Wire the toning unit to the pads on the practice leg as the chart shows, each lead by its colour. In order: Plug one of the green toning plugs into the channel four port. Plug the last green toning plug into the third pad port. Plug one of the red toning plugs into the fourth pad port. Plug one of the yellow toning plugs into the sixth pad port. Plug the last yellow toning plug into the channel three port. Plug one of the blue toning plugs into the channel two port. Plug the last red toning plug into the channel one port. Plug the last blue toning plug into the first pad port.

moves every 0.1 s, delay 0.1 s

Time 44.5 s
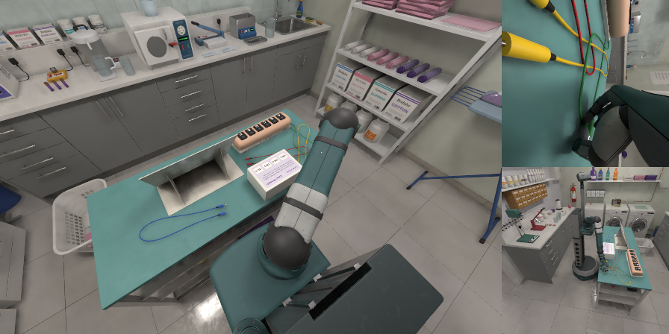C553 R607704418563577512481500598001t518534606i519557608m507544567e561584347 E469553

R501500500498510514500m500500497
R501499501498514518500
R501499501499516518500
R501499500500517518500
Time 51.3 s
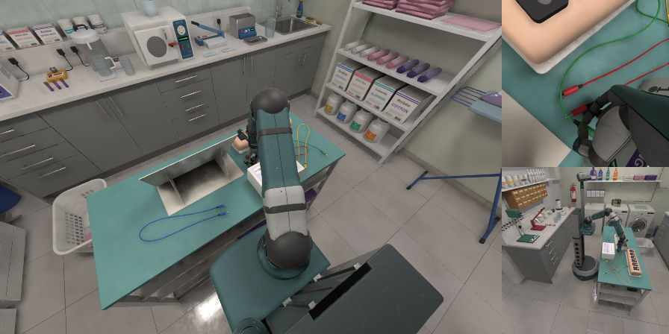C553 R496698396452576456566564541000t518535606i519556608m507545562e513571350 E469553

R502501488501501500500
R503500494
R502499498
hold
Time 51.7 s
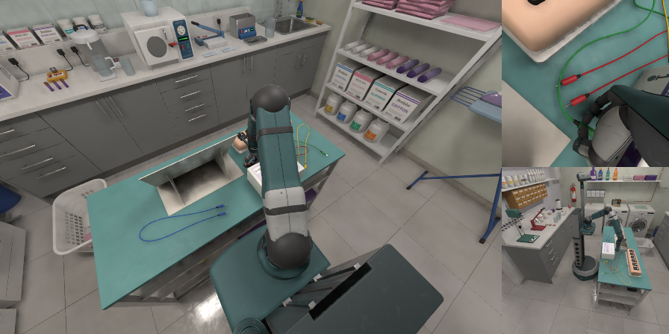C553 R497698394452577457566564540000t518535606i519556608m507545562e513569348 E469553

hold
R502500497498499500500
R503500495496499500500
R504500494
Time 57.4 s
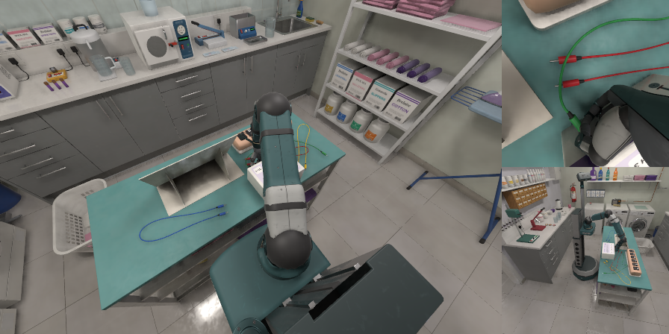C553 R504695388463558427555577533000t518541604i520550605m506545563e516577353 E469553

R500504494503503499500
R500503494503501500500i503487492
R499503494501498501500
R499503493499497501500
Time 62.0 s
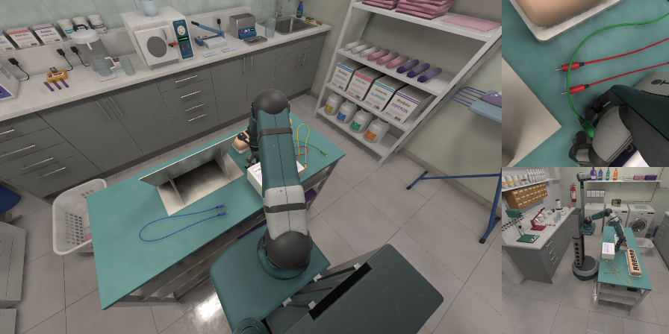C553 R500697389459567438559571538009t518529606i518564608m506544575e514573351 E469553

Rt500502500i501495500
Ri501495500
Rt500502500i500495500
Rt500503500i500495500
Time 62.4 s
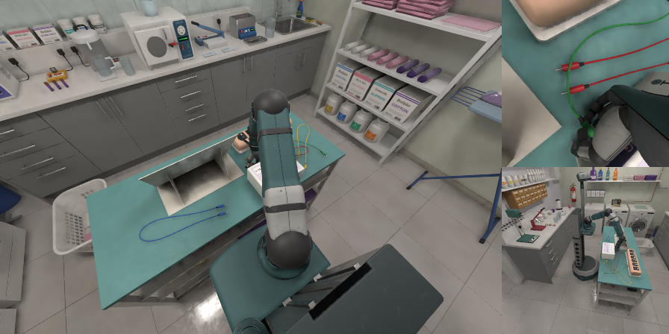C553 R500697389459567438559571538003t518533607i519557608m507544575e514573351 E469553

Rt500500499i500499500
Rt501503498i501497498m500500499
Rt501507496i501494495m500500497
Rt501509495i502491494
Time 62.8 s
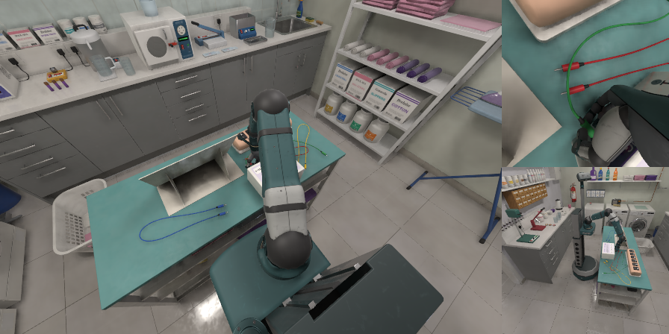C553 R500697389459567438559571538001t518534606i519556608m507544574e514573351 E469553

Rt501508496i502492495m500500497
Rt501509497i502491496m500500497
Rm500500497
Rm500500497
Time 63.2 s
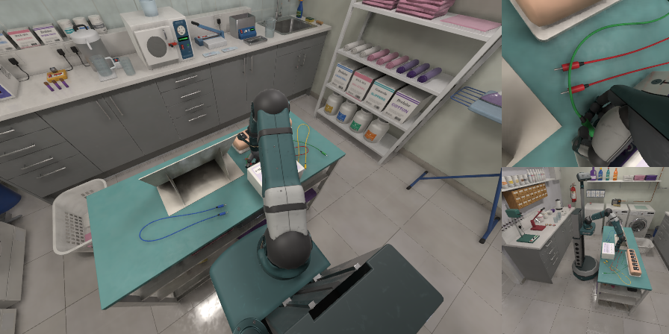C553 R500697389459567438559571538000t518535606i521555607m507544569e514573351 E469553

Rm500500497
hold
Rm500500497
hold
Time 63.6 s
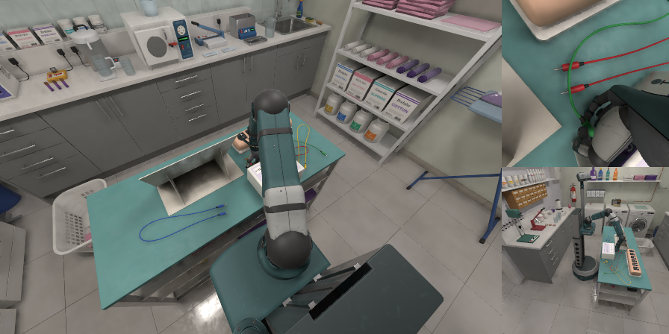C553 R500697389459567438559571538000t518535606i521555608m507544566e514573351 E469553

R500500501499498500500t502513493i501487492m500501498
R500501500496496501500t502516490i501484489m500501498
R500501500494495501500t502518490i502483489
R501500500493495501500t502513494i503488493
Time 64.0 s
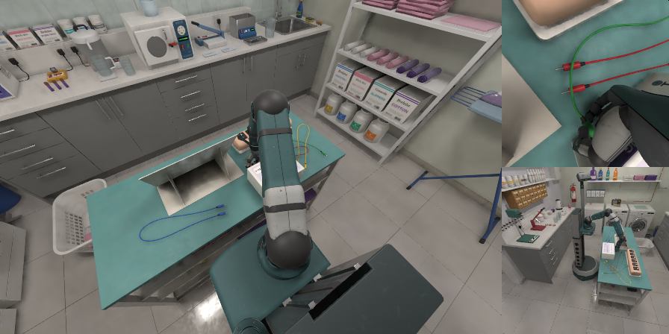C553 R500697389462564433557573537000t519539604i520550605m507545563e514576352 E469553

R503498500495496501500t501512494i502491495m500500499
R503499499t501513492i502489493
R504499498t502515491i503487492
R505499497i503488491
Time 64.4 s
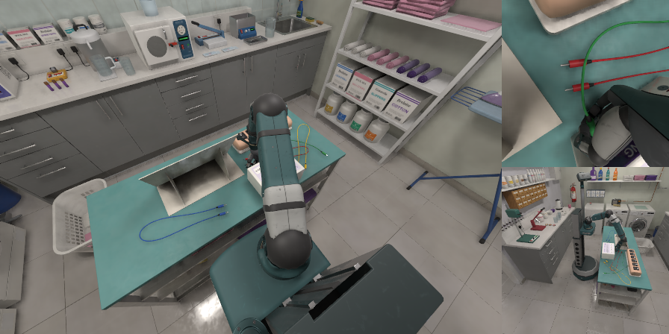C553 R500697388464560429555575536000t519540605i520549606m507545562e514577353 E469553

R505499497500500500500t502518489i503485489
R505500497
R505500497
R504499499500500500500t502518488i504484488
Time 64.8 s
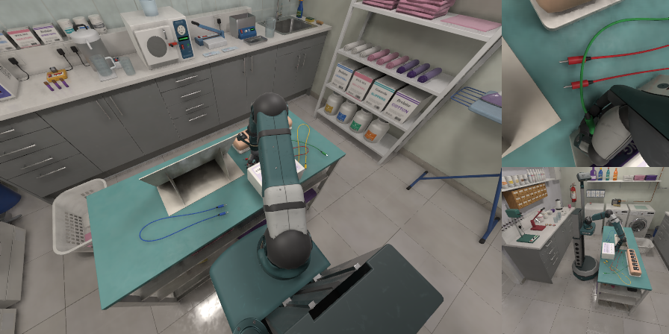C553 R501697387464560429555575536000t519540606i520549607m507545562e514577353 E469553

R503499500t501515491i502489491m500500501
Rt502519487i504484487
hold
R503499501t501516489i503487489m500500501
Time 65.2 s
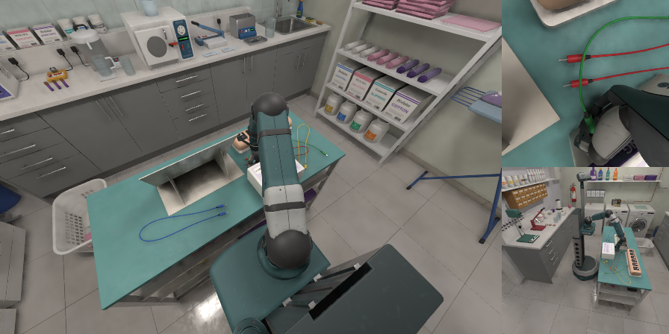C553 R501697387464560429555576536000t519540607i520549608m507545563e514577353 E469553

R503499503t500506495i501498495m500500502
R503498505501501500500t499492499i498513500m500500506
R503496507502502500500t499488500i498516500m500499509
R503494509502503500500t499487501i498516501
R503494509502503500500t499491501m499499505
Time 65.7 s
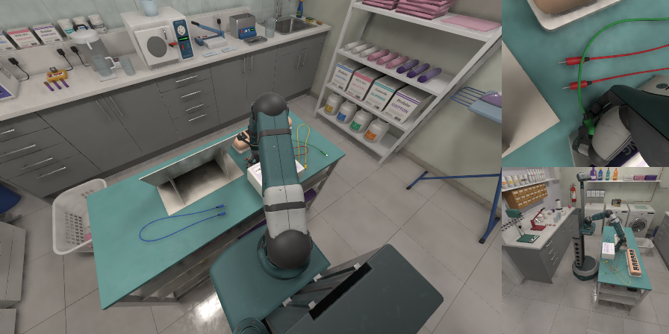C553 R501696389463561430556575536009t518530606i518564607m507544572e514577353 E469553

R501495508502502500500t500497500i500503500
hold
Ri500499500
Rt500501500
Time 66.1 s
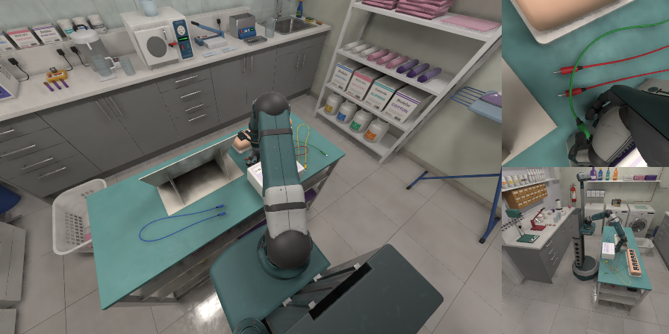C553 R502695391462563432557574536013t518527606i518567607m506543574e515576353 E469553

R500500500
R500501500
R498502499500500500500
R497503498
R496503497
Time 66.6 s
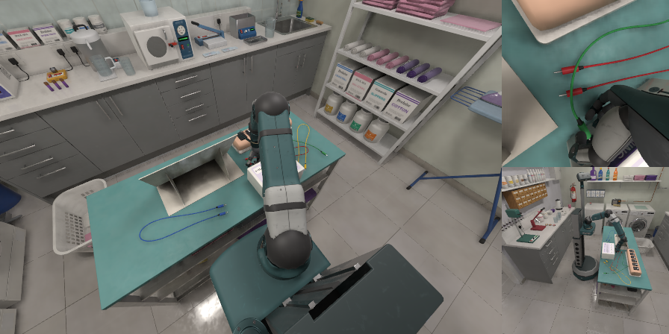C553 R501696391462563432557574536013t518527607i518567607m506543574e514576353 E469553

R497503498500499500500
R499502499
hold
hold
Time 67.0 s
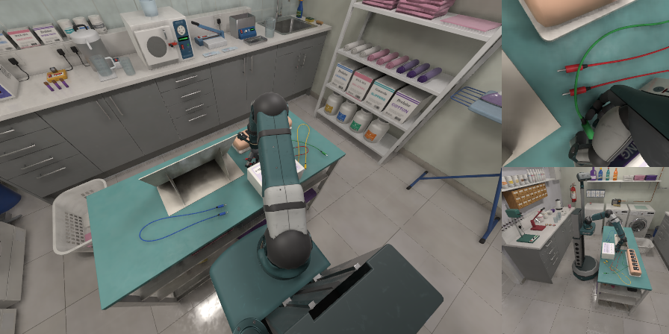C553 R500697391462563432556574537013t518527607i518567607m506543574e514577353 E469553

hold
Rt500504500i500495501
hold
Rt500504500i500495500
Ri501494500
Rt500502500i501494500
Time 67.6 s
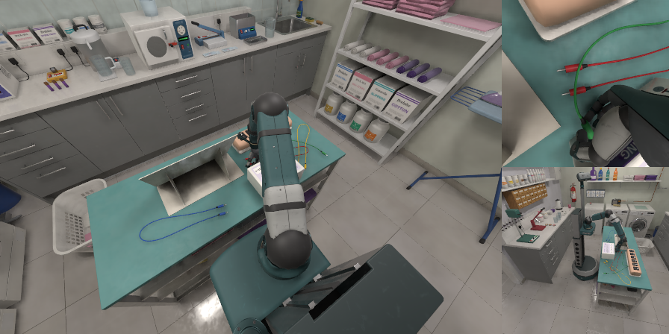C553 R500697391462563432556574537006t518531607i518562608m506543574e514577353 E469553

Rt500502500i501494500
Rt500503500i501494500
Rt500499500i500498499
Rt501504497i501495496m500501499
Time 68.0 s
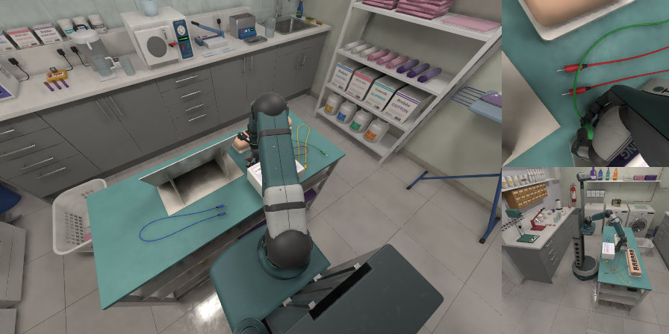C553 R500697391462563432556574537002t518532607i519556609m506543574e514577353 E469553

Rt501510494i502491493m501500497
Rt501513493i502488492
Rm500500497
Rt501512495i501487493m500500497
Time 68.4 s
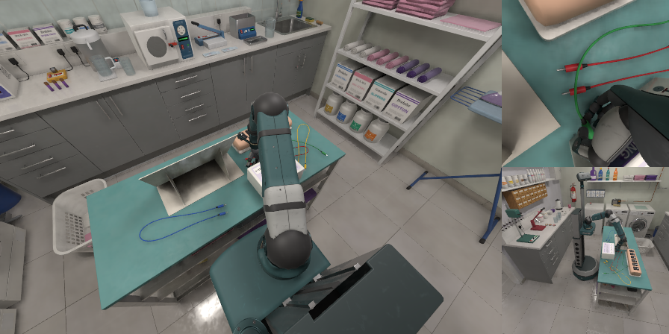C553 R500697390462563432556574537000t518535605i521555607m507543571e514577353 E469553

Rm500500497
R500500500m500500497
Rt502508496i502491494m500500497
Rt501504498i501494497m500500497
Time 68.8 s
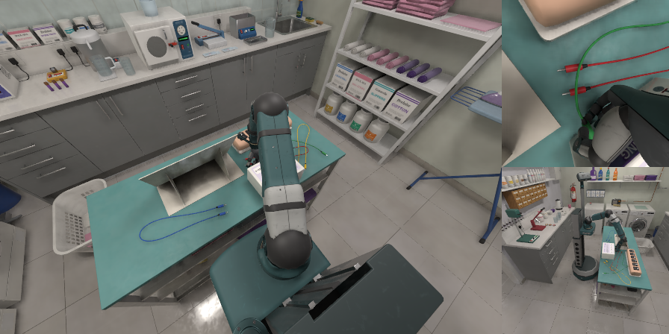C553 R500697390462563432556574537000t517535606i519555608m506543567e514577353 E469553

Rm500500497
Ri498494496
R501500499m500501498
R502499497
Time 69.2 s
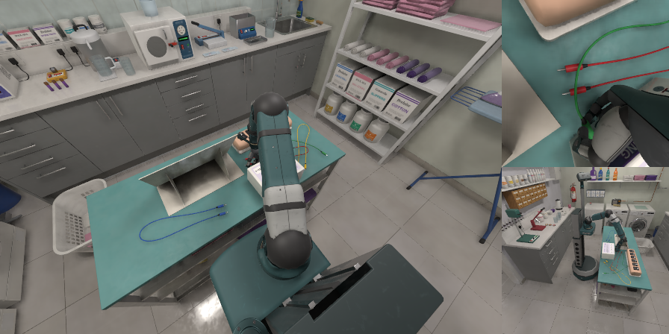C553 R500697390462563432556574537000t518535606i519555608m506543564e514577353 E469553

R503499496m500501499
R503499495t501506498i502492496
R504500494t501507497i502491495
R505500493t500509496i502490494
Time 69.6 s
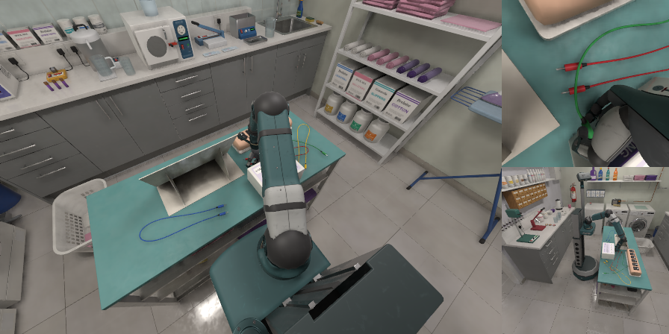C553 R501696389462563432556574537000t519535606i520555608m506545563e514576352 E469553

Rt499510495i501489493
Rt500512494i501488493
hold
hold
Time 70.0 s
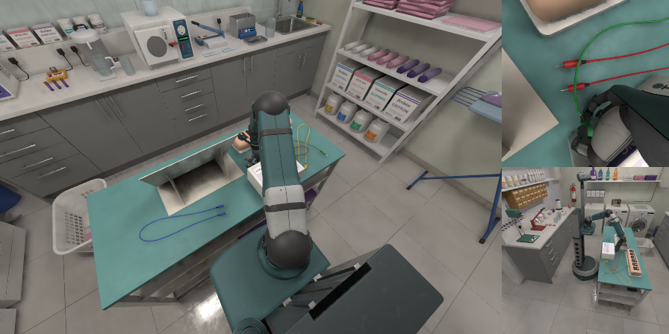C553 R501696389462562432556574537000t520535605i519554607m506545563e515575352 E469553

hold
R503499496
R503500496
R503500496
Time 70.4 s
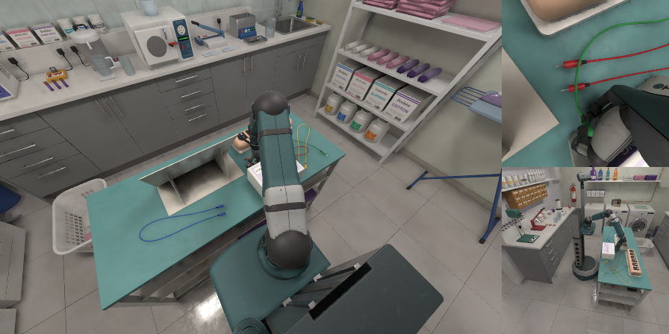C553 R501697388462562432556574537000t520535605i519554607m506545563e514575352 E469553

R502500496
R503499495
hold
R504499494
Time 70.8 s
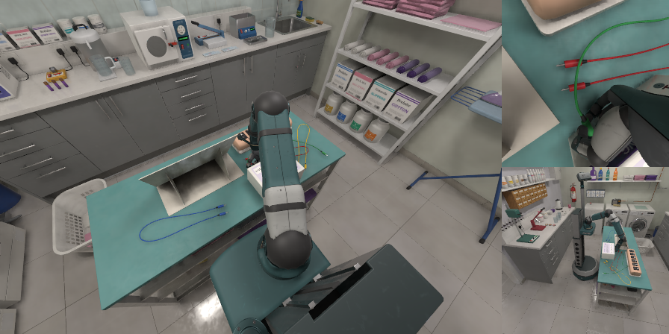C553 R501697388462563432556574537000t520535605i519554607m506545563e514575352 E469553

R504500495
R504500495
hold
hold
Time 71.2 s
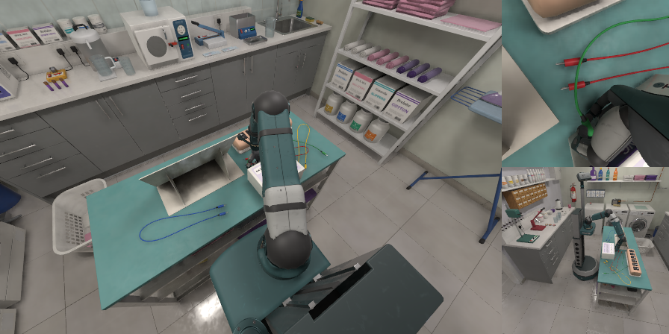C553 R501697388462563432556574537000t520535605i519554607m506545563e514575352 E469553

R502499498t499506498i501494497
R501498501499500500500t500499500i500499500
R500498503t500498500i500502500
R500499504500500500500t501496501i500503499
R500499504t500494501i499507499m500499503
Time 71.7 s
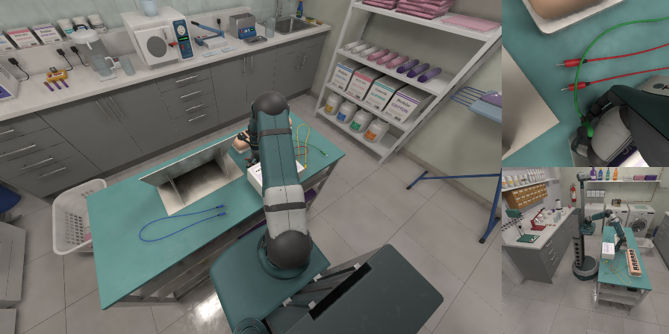C553 R501696389463562431556574536002t520533606i518557608m506545563e514576353 E469553

R500500502t498494501i499507499m500499506
Rt498499500i499505500m500500506
Rt499502499i500501500m500500506
Rm500500505
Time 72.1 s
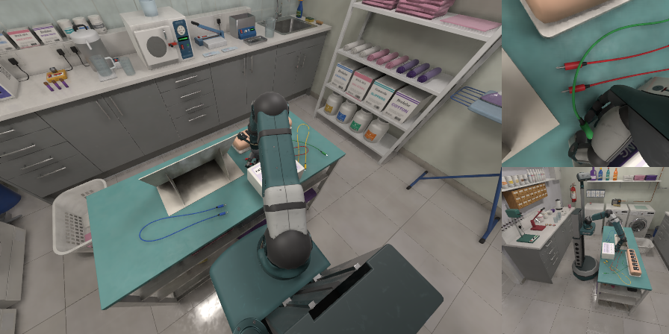C553 R501696390463562431556574537010t518529606i518564607m506544570e514576353 E469553

Rt499502500m500500504
Rt499505500i500496500m500500503
hold
Ri500495500
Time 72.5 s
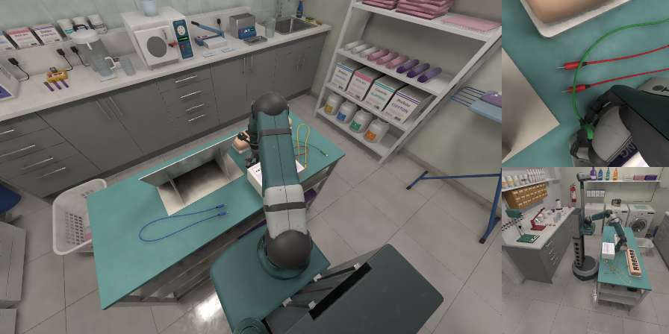C553 R501696390463562431556574537005t517532606i518562608m506544574e514576353 E469553

Rt500499500i500495500
Rt500497500i500495500
Rt500500499i500499499
Rt501507497i501496497m500500498
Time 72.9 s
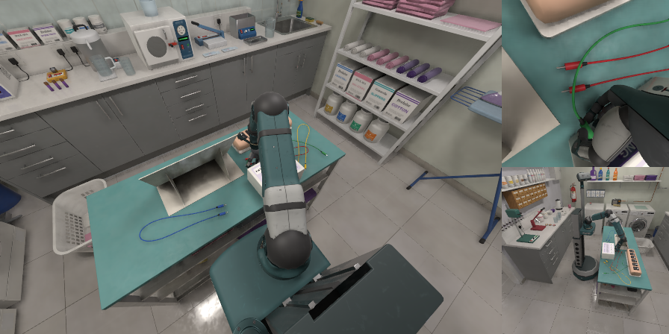C553 R501696390463562431556574537003t517532606i518557608m507543574e514576353 E469553

Rt502512495i502493495m500500497
Rt502511495i502491495m500500497
Rt501511495i502490495m500500497
Rm500500497
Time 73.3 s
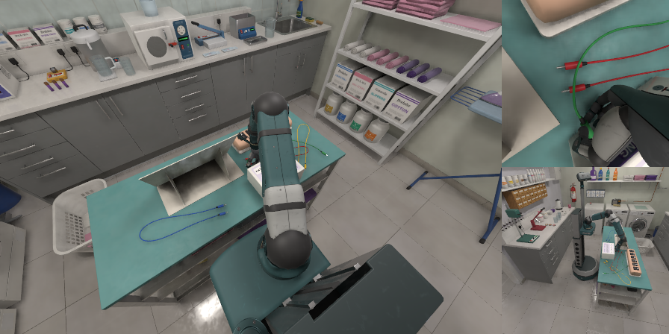C553 R501696390463562431556574537000t518535605i520556607m507544571e514576353 E469553

Ri501489494m500500497
Rm500500497
hold
Rm500500497
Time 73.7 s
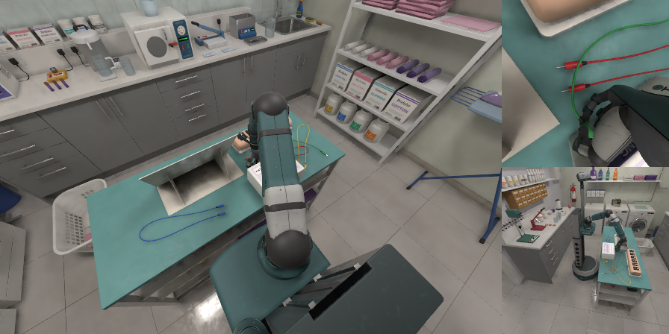C553 R501696390463562431556574537000t518535605i523556607m507544567e514576353 E469553

hold
R501500500t501511495m500500497
R501500498
R502500497
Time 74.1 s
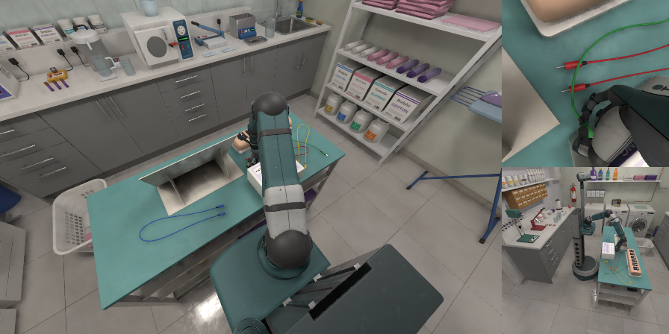C553 R501696389463562431556574537000t518535605i523555607m507544564e514576353 E469553

R503500496t501511495m500501499
R504501495
R504501494
R504501495
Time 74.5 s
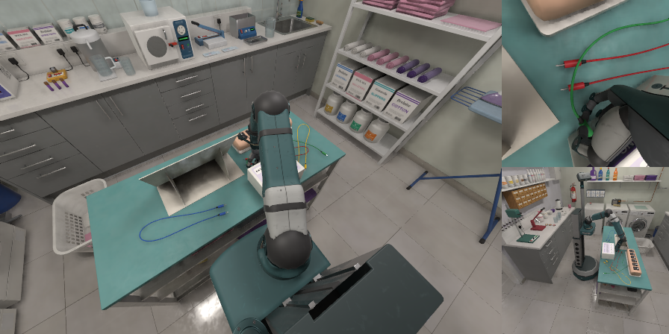C553 R501696388463562431556574537000t519535605i524556607m507545563e514575352 E469553

R500500500
hold
hold
hold
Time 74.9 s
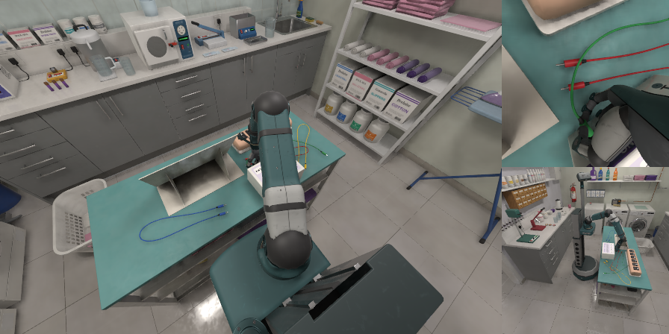C553 R501696388463562431556574537000t519535605i524556607m507545563e514575352 E469553

Rt502511495i497489493
hold
hold
R502501499
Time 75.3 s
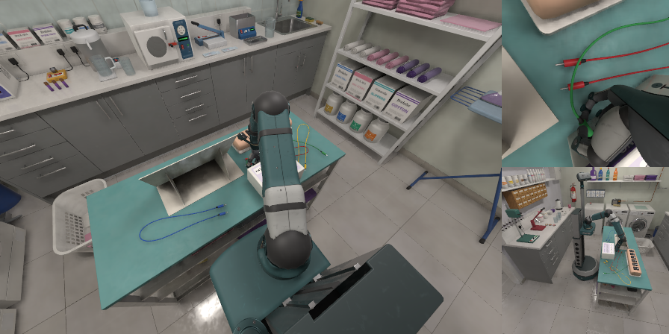C553 R501696388463562431556574536000t520535605i525555607m507545563e514575352 E469553

R503501498
R504501496
R505501495
Rt501511495i496489492
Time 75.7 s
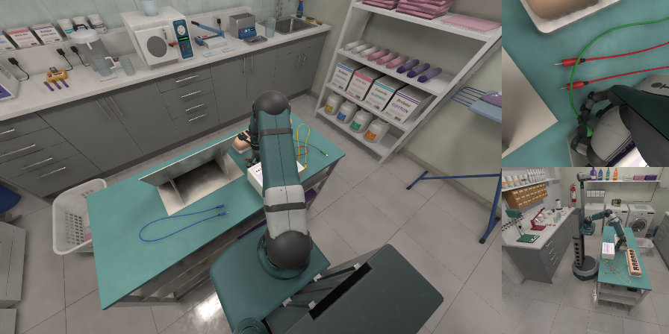C553 R502696388462562431556575537000t521535605i525555607m507545563e515575352 E469553

R500500500
hold
Ri500490494
hold
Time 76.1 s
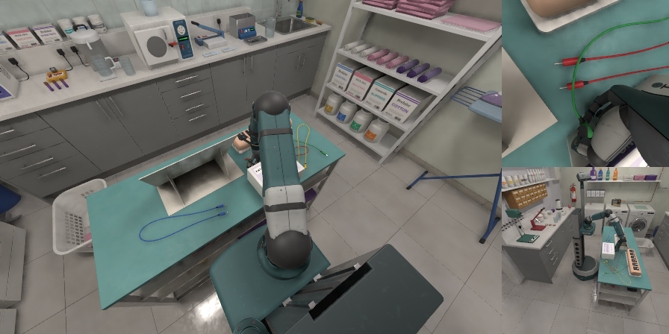C553 R502696388463562431556575537000t520535606i520556607m507545563e515575352 E469553

hold
hold
R500500501500500500500t501506498i501495498
R499500502t500500499i500499500
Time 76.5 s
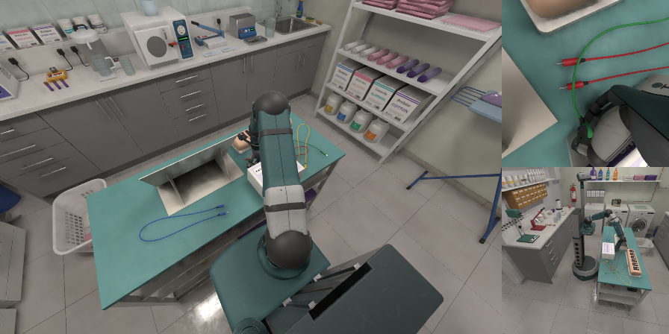C553 R502696388463562431556575537001t519535606i519556608m507545563e515575352 E469553

Rt500498500i500502500
Rt501496501i500504499
Rt500493499i499509499m500499503
Rt498492500i498509500m500499506
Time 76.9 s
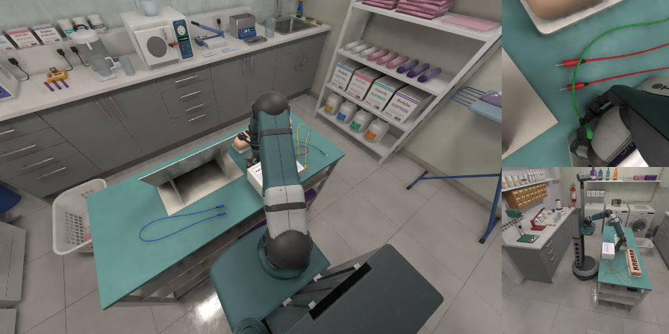C553 R502696389463562431556574537008t520530606i519561607m507544563e514576352 E469553

Rt498497500i498505501m500500506
R501498502m500500506
R503488513m500500505
R506476525501500501500m500500504
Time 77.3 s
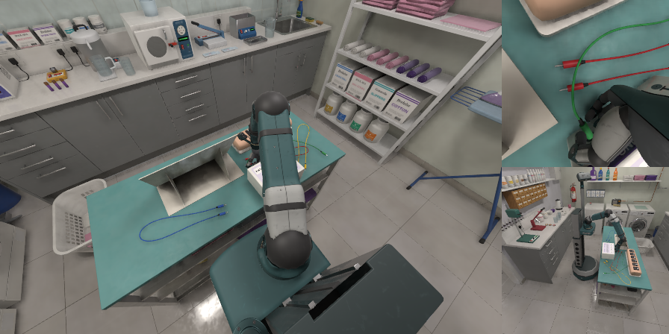C553 R502694391462562431556575537013t518527606i517566608m507544572e515576353 E469553

R508460528506495503500
R510450522512488505500
R512451508520479507500m500500501
R514460495526472506500
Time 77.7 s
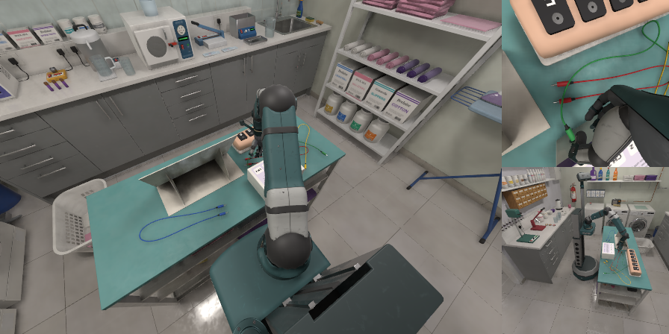C553 R506677399469571436543570557013t518527606i517566608m507544574e518564345 E469553

R516467488529468503500
R516469486530468499500
R517471486529468495500
R517473486529469491500
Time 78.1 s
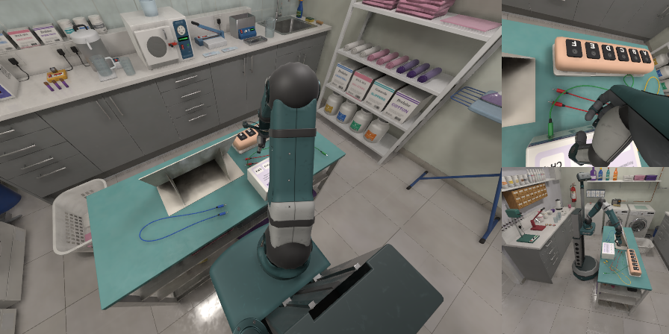C553 R514665395493592462508538592013t518527606i517566608m507544574e521545324 E469553

R516476486527472489500
R514478486525476488500
R511483488520482488500
R508487492515487490500
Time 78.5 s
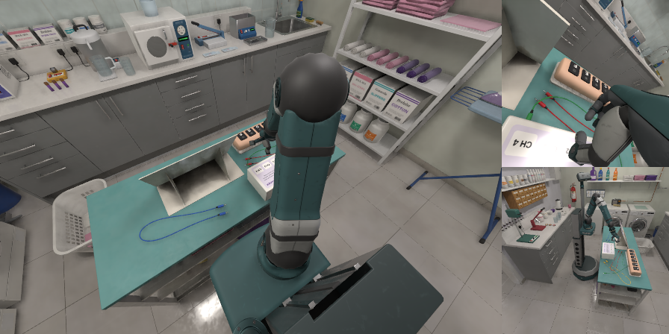C553 R520656391516599499478505597013t518527606i517566608m507544574e522536307 E469553

R504493496508493494500
hold
hold
hold
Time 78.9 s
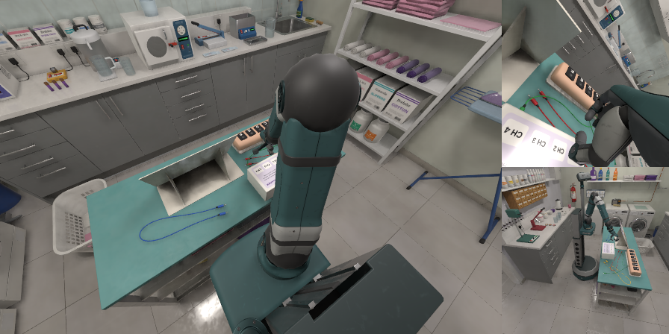C553 R521654390521598507472499596013t518527606i517566608m507544574e522535303 E469553

B500500499
R500499500 B499500494
B498500487
B497500478
B495500471
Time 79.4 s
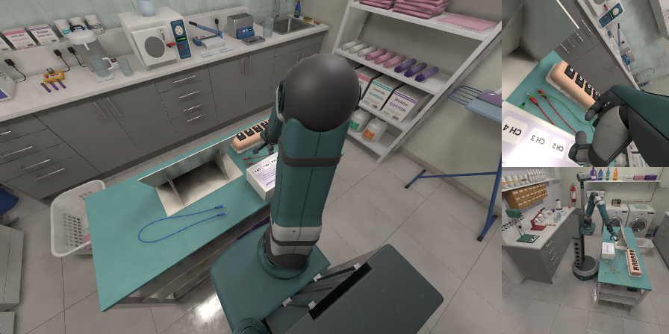C553 R522654390521598507472499596013t518527606i517566608m507544574e522535303 E469553

B494500464
R501500500 B493500458
B493500452
B491500445
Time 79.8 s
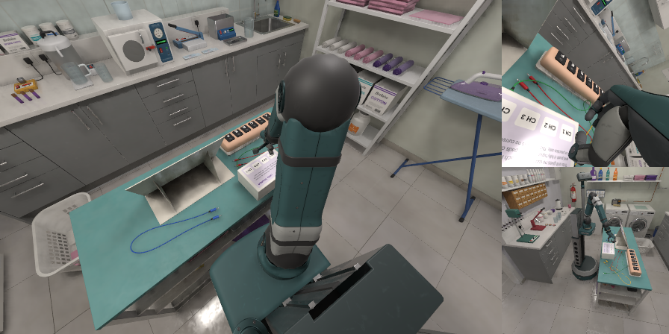C553 R522654390521598507472500596013t518527606i517566608m507544574e523535303 E469553

B490501439
B489501434
R501500500 B489501430
B488501426
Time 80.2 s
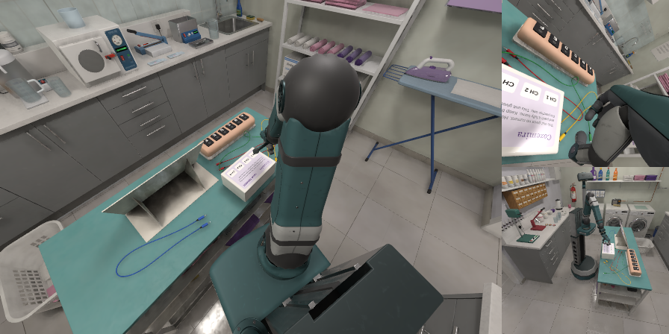C553 R522654390521598507472500596013t518527606i517566608m507544574e522535303 E469553

B488501422
B487501418
B486501415
B486501413
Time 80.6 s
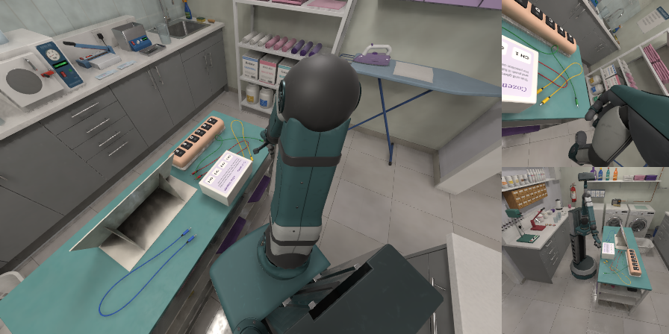C553 R522654390521598507472500596013t518527606i517566608m507544574e524535303 E469553

B486501412
B486501411
B485501411
B486501411
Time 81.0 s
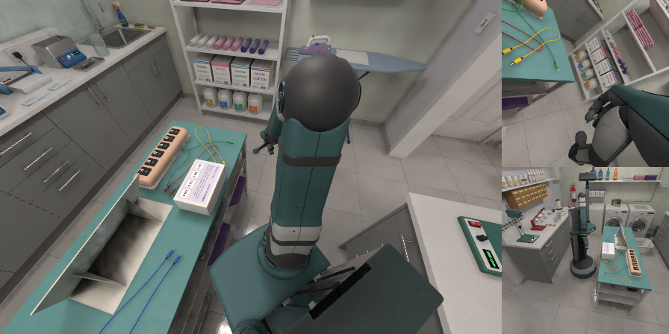C553 R522654390521598507472500596013t518527606i517566608m507544574e523535303 E469553

B486501411
B486501413
B486501416
B487501418
